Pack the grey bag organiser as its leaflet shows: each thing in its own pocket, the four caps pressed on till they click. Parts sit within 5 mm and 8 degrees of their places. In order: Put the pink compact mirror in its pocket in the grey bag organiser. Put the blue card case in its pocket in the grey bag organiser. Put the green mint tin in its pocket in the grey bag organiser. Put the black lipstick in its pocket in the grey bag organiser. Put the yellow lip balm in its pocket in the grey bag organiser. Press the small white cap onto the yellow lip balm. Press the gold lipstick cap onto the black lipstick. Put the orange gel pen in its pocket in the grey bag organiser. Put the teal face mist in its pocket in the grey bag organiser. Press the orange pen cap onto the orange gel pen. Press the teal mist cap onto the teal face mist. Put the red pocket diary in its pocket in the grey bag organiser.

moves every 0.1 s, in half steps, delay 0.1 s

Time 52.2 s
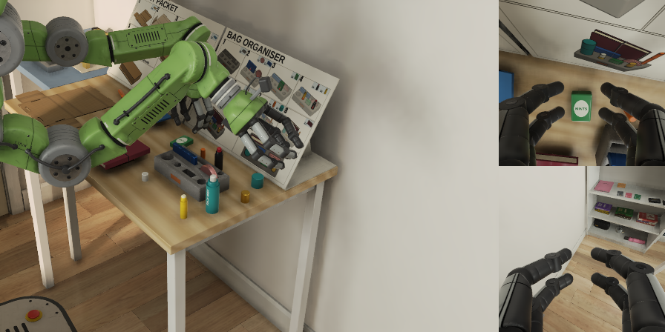C532 R531657507575557468460501408023t518480646i518519647m482520646r482480646e421663507 L474707628500600501578500437045t518531647i518470646m482469646r482531647e401643601

R537498397500516500500
R533500394499512498500
R531502395499510498500
R529504394500508500500
R526506393500508500500
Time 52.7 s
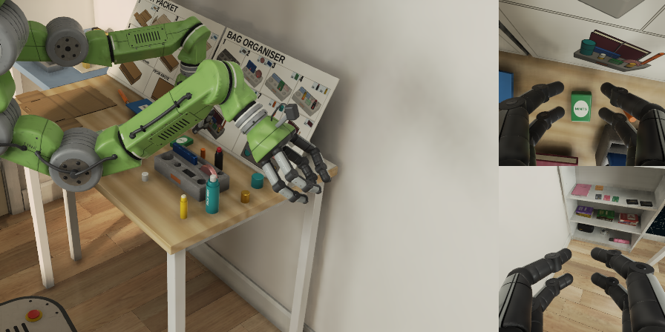C532 R541657479570558458449500414023t518480646i518519647m482520646r482480646e430661502 L474707628500600501578500437045t518531647i518470646m482469646r482531647e401643601

R522514393
R513520394499502498500
R499524416499502498500
R485528445
R483522475
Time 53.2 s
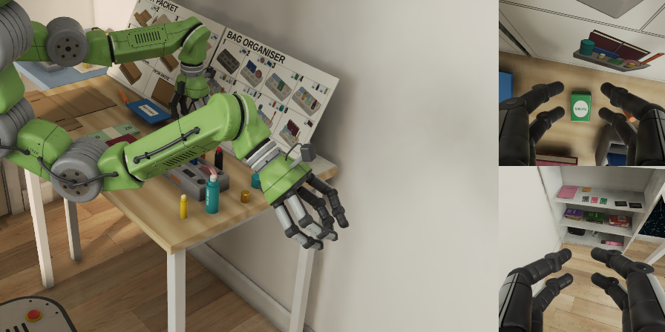C532 R544662454568558456445500416023t518480646i518519647m482520646r482480646e434661493 L474707628500600501578500437045t518531647i518470646m482469646r482531647e401643601

R488510492
hold
hold
R498498501 L497518499498500501500
L497534499
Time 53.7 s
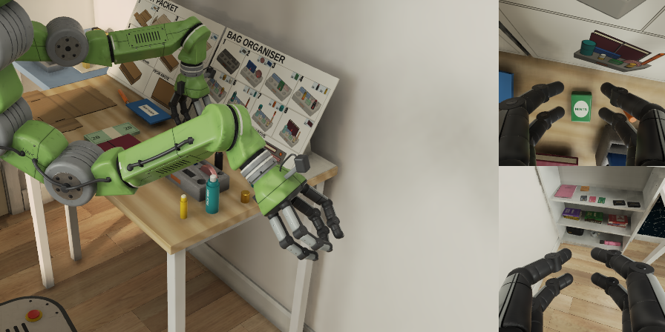C532 R543664452569557456446500416023t518480646i518519647m482520646r482480646e432663492 L474707628500600501578500437045t518531647i518470646m482469646r482531647e401643602

L496542502
L496534502
L496526502
L497518499499500498500t500497500i500502500m500502500r500497500
L497512499t500492500i500508500m500508500r500492500
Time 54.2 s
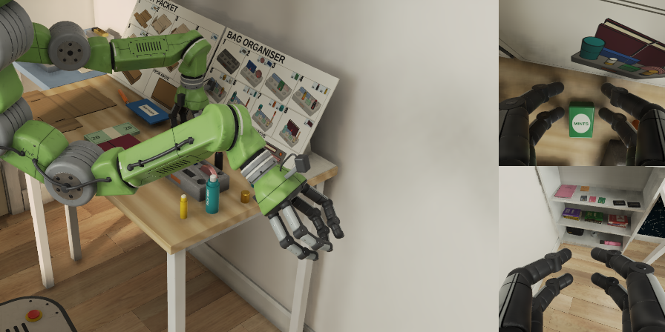C532 R543664452569557456446500416023t518480646i518519647m482520646r482480646e432663492 L474716628499600500578500437045t518530647i518470646m482469646r482531647e402645602

Lt500488500i500512500m500511500r500488500
Lt500499500i500502500m500502500r500498500
Lt500497498i500507498m500506498r500493498
L496504502t500494497i500510496m500512496r500487496
Lt500490497i500514495m500516495r500483495
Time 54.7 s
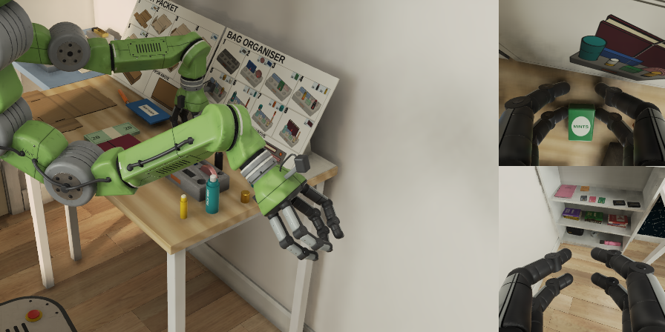C532 R543664452569557456446500416023t518480646i518519647m482520646r482480646e432663492 L474717628500600499578500437026t518522646i518479645m482476646r482524646e402646602

Lr500484495
L496502500i500505499
hold
hold
L496496500
L496488500
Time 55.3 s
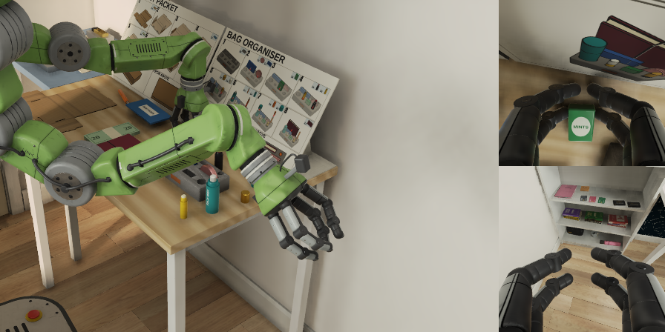C532 R543664452569557456446500416023t518480646i518519647m482520646r482480646e432663492 L474717628500600499578499437006t518513643i518491642m482476646r482523646e402646602

L498474501
L498464501
L497458499
L497458499
L497472499
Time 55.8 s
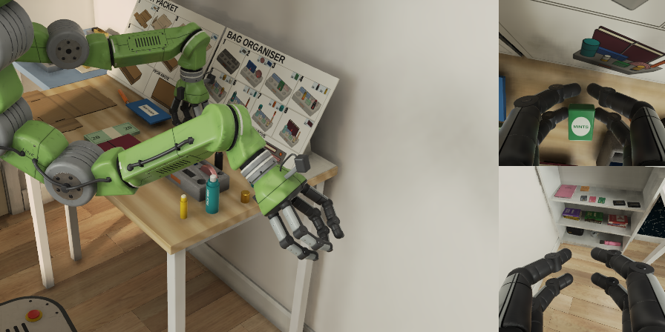C532 R543664452569557456446500416023t518480646i518519647m482520646r482480646e432663492 L474710628500600500578499437006t518513643i518491642m482476646r482523646e401644602

hold
hold
hold
L498498501
hold
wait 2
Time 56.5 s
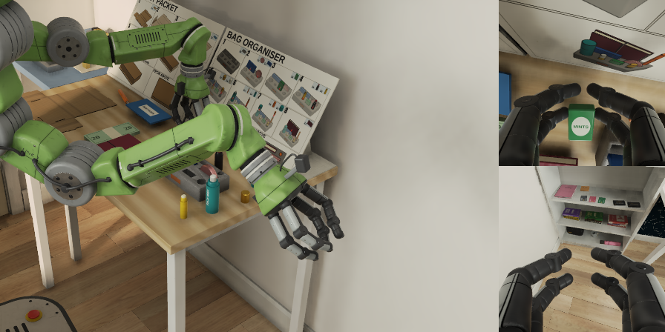C532 R543664452569557456446500416023t518480646i518519647m482520646r482480646e432663492 L474708628500600500578500437006t518513643i518491642m482476646r482523646e401643602

L498476486503504497500
L500454465508508492500
L503444436516510487500
L505446411521512482500
L504454403524510479500
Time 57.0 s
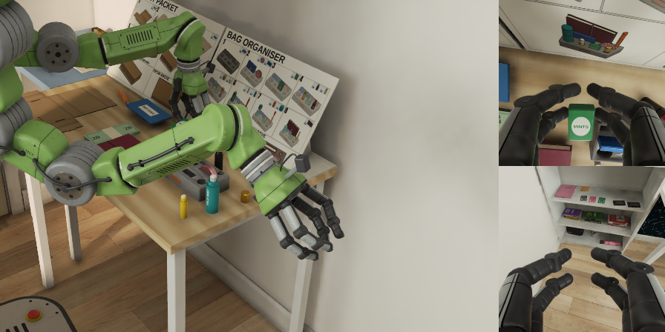C532 R543664452569557456446500416023t518480646i518519647m482520646r482480646e432663492 L475699619508599507574499433006t518513643i518491642m482476646r482523646e397644596

L503462410527508476500
L501474421528506473500e450526445
L501480430528504473500
L499484437527502471500
L499488442527502471500
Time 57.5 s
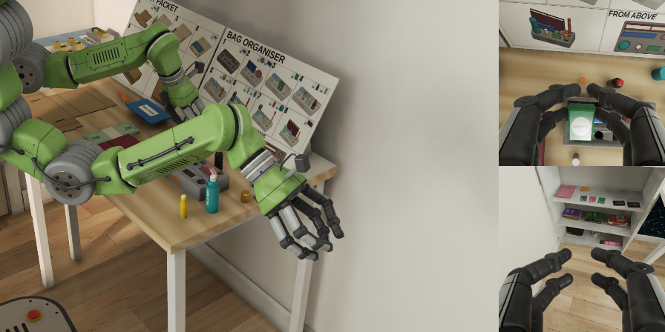C532 R543664452569557456446500416023t518480646i518519647m482520646r482480646e431662493 L477691598531590530570500428006t518513643i518491642m482476646r482523646e383651581

L499490446527502471500
L496492450527502471500
L496496454529502470500
L496498456529502470500
L495500459527502471500
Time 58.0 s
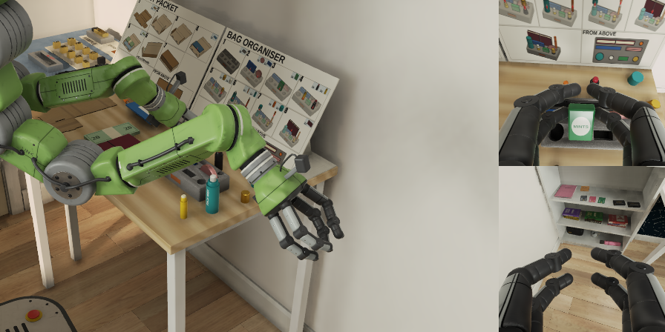C532 R543664452569557456446500416023t518480646i518519647m482520646r482480646e431662493 L477688585553569549569499427006t518513643i518491642m482476646r482523646e372660574

L494500461527502471500
L494504466529500470500
L495508467528500469500
L496510469526502469500
L495512472526502469500
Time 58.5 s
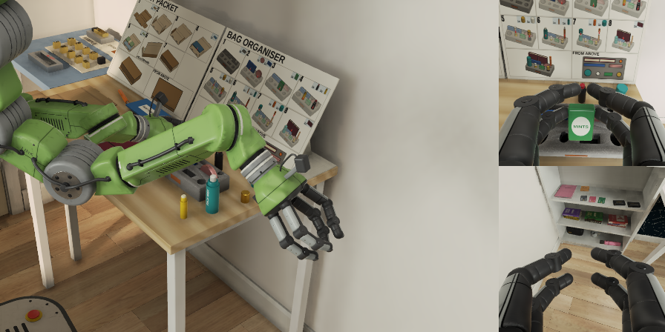C532 R543664452569557456446500416023t518480646i518519647m482520646r482480646e432662493 L477689576568539562568499427006t518513643i518491642m482476646r482523646e365667570

L494514476529500470500
L495516478527500471500
L496518485520500476500
L496518491514502483500
L497512497
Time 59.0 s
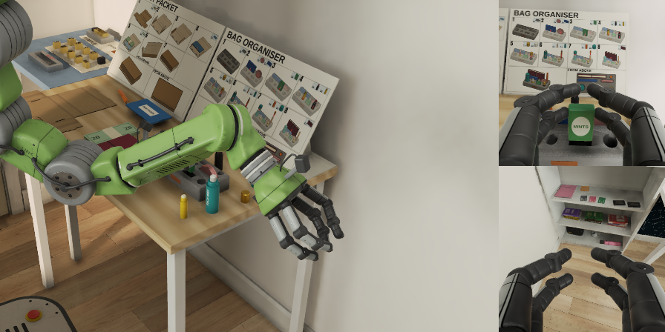C532 R543664452569557456446500416023t518480646i518519647m482520646r482480646e432662493 L476692570574508567567499426006t518513643i518491642m482476646r482523646e365672567

L497504499503500497500
hold
hold
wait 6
L494500501503500497500
L493500499506502493500
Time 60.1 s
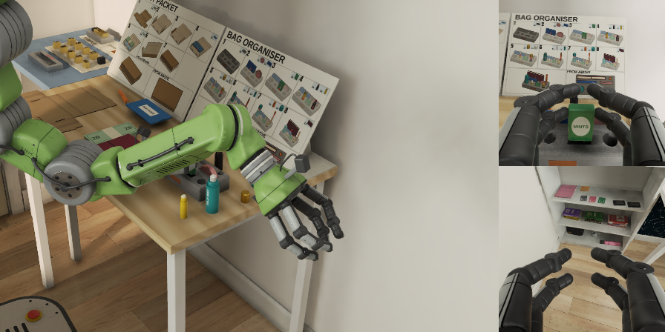C532 R543664452569557456446500416023t518480646i518519647m482520646r482480646e431662493 L476693570574505567567499426006t518513643i518491642m482476646r482523646e366672567

L495500498506502493500
L496500500
L496506502
L498510501
L498512501
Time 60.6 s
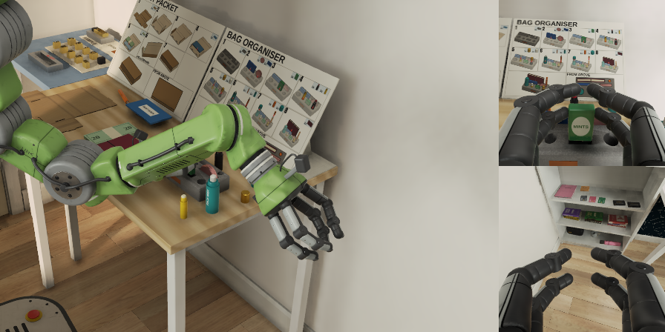C532 R543664452569557456446500416023t518480646i518519647m482520646r482480646e431662493 L476694570575500566566499425006t518513643i518491642m482476646r482523646e365673567

L498512501
L498510501
hold
hold
hold
